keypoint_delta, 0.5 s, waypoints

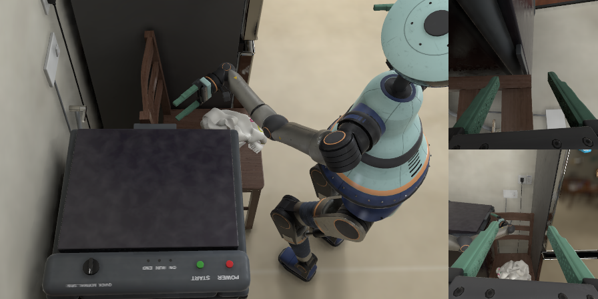R 543 1002 1192, -99 14 2, 2 5 100, 80. L -66 1322 961, -71 9 -70, -7 -100 -5, 80. Camera 2263, 6 85 52, 100 -7 0

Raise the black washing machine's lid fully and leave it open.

L483492486506502493506502495
